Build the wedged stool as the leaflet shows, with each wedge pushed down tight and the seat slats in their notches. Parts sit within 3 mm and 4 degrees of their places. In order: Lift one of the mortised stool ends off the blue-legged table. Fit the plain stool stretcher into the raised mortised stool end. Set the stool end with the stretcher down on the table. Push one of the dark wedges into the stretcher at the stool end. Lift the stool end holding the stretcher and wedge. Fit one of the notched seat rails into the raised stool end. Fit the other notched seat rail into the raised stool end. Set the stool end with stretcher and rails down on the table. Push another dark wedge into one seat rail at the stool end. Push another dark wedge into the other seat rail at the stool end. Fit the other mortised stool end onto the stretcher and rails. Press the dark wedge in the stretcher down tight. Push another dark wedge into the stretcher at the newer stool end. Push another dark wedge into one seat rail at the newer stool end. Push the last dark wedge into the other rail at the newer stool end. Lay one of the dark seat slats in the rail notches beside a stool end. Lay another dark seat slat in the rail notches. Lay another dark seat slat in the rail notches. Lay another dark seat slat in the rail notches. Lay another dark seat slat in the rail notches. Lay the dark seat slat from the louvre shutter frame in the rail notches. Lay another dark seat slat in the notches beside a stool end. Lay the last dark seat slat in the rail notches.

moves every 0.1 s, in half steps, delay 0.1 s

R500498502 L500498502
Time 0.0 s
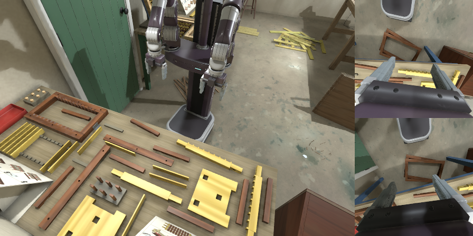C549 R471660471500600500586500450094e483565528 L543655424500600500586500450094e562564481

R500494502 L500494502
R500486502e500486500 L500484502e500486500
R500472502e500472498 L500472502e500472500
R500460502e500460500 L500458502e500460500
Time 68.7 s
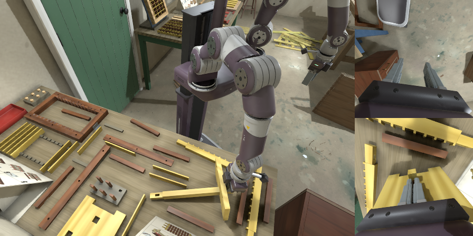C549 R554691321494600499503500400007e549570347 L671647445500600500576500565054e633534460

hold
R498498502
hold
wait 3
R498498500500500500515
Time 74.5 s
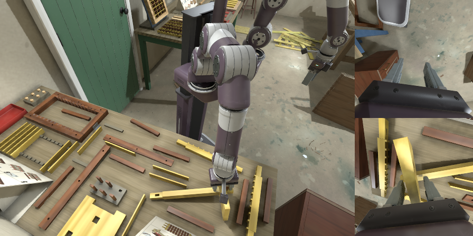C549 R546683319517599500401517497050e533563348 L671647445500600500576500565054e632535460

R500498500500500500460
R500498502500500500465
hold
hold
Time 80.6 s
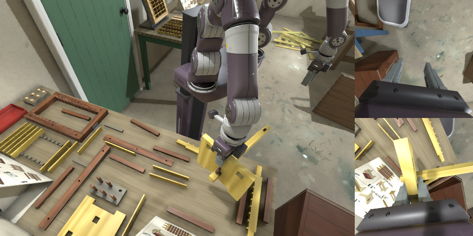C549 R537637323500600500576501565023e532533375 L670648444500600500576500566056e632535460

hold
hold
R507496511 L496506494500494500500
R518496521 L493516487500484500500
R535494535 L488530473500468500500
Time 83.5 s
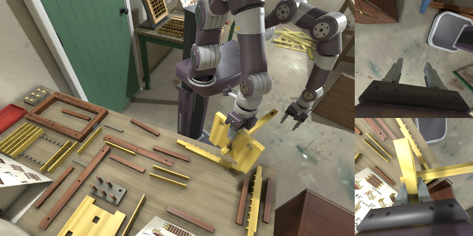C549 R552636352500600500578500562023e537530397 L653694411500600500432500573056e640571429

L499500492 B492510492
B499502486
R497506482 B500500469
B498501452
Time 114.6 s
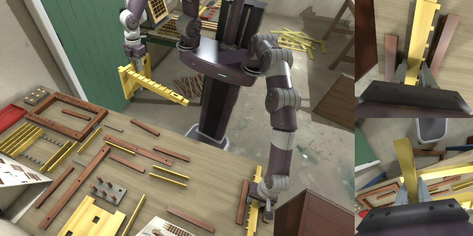C549 R450636449499600499584500445023e491529478 L586712314499600500408499539035e589607364

hold
hold
R504500496498506498500 L500484502
R505504488498514498500 L500466502
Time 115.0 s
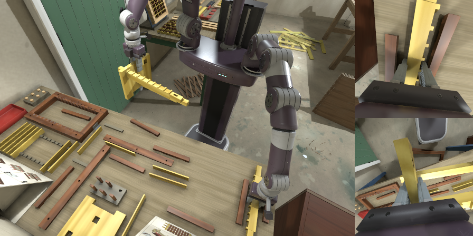C549 R450636449500600500583500445023e491529478 L586712314500600500408500539035e589607364

R506512473498526498500 L498436500500502500500
R507518459498536498500 L496412498498508500500
R508524447498546498500 L488396495494524498500
R509526441498552498500 L479396492490538499500
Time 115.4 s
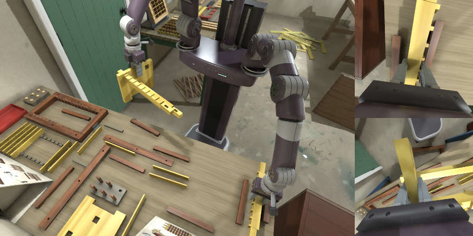C549 R452640442500600500569500428023e489531474 L585698313499600498410500543035e589595364

R511528437496556498500 L469412486486552497500
R511528437496554498500 L462436481484562497500
R510522445496548498500 L460468481482566495500
R508516455496538498500 L460488479479566494500
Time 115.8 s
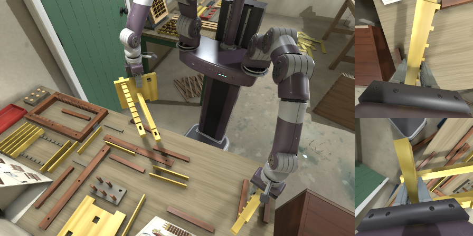C549 R453646429500600501535501407023e486537464 L578682310498599487434509574035e585579368

R506508471496524500500 L459498483479566492500
R503504486496514500500 L457496485477566490500
R502498496 L455496488477568488500
L455494488477566486500
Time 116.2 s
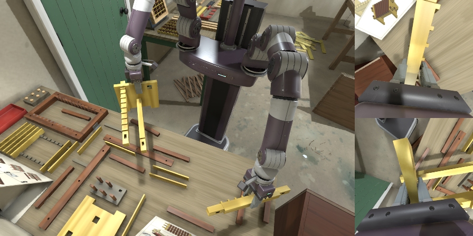C549 R454649423501600500519500402023e485540459 L569682305495596473477525594035e581577369

L455494488477564486500
L455494488477564484500
L453492490474564482500
L453488492474564480500
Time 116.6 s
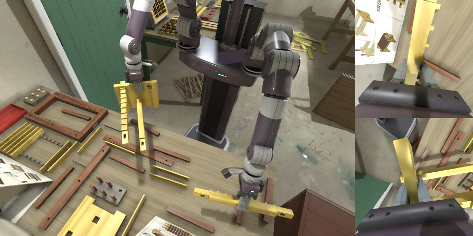C549 R454649423501600500519499402023e485540459 L559682303490591461526541588035e577577371

L453486494474562478500
L454484496472560476500
Re500502502 L452482498470560476500e476494502
L452482500470558474500e478494502
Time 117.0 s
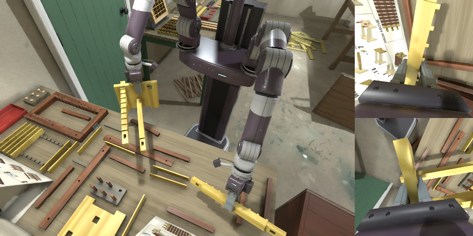C549 R454649423501600500519499402023e485540459 L549679301484584449567547557035e572577373

R500496502498500502500 L450482500470556472500e476498506
R500496502 L452482502470556470500e479504510
L450482506468556470500e479504510
L450480508466554471500e479506510
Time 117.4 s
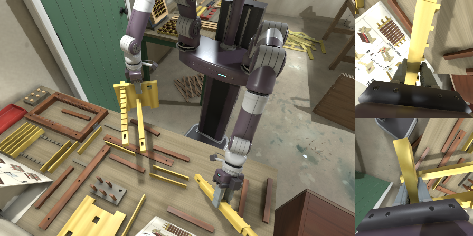C549 R454649423500600500519500402023e485540459 L539676301477576439591539513035e568576374

L451478510463554469500e481502512
L451478516463552469500e481504512
L447474518461552469500e481500514
L444472523462550471500e481500514
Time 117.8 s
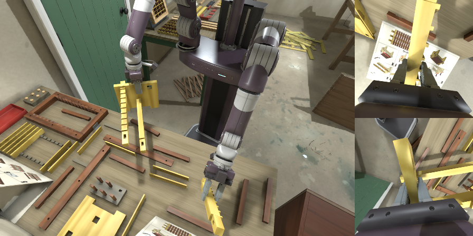C549 R454649423500600500519500402023e485541459 L528672303467564431594515469035e564577377

L440468529460550471500e481500514
L435468537460552473500e481500514
L431470544458552475500
L428470548458552477500
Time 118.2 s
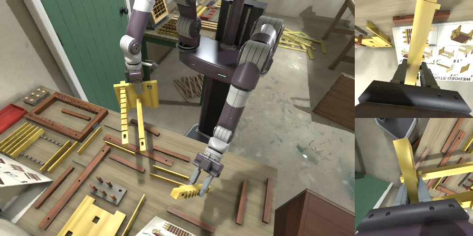C549 R454649423500600500519500402023e485540459 L515666309453552429575482437035e560576380

L428470554456554479500
L429470560456554481500
L431468568455552486500
L434466574453552486500
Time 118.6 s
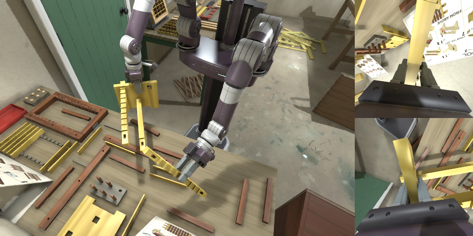C549 R454649423500600500519500402023e485540459 L500660321433538436543450425035e556576384

L436466583451552488500
L441468589451550490500
L445466593449548492500
L449466594445546494500
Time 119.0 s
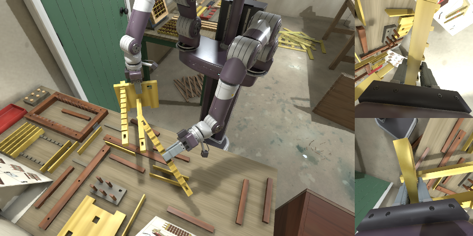C549 R454649423500600500519500402023e485540459 L487654338416525452512422438035e553576388

L455464594442544499500
L463462593442540503500
L471464591444532504500
L479468588450524506500
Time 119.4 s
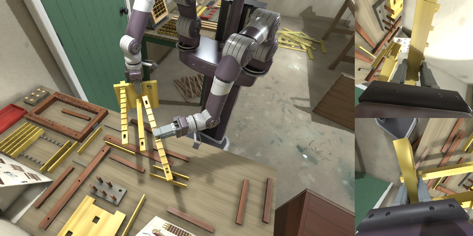C549 R454649423500600500519500402023e485540459 L478647358405510472497403474035e550577392

L484476578462516507500
L489484567476510506500
L496492546488504503500
L500496526
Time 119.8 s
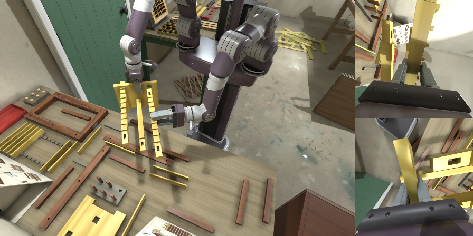C549 R454649423500600500519500402023e485540459 L475643373402501481500400499035e547577398

L501496510
hold
hold
hold
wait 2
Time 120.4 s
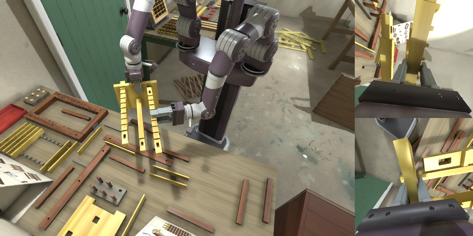C549 R454649423500600500519500402023e485540459 L474643375402500481500400499035e546577399

L504498502
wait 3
L502498504
L503498508
L501500510
L501500512
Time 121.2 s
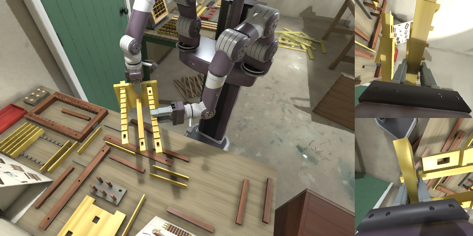C549 R454649423500600500519500402023e485540459 L475643376402500481500400499035e546577400

L501502512500502500500
L501500514
L501500512
L501498510
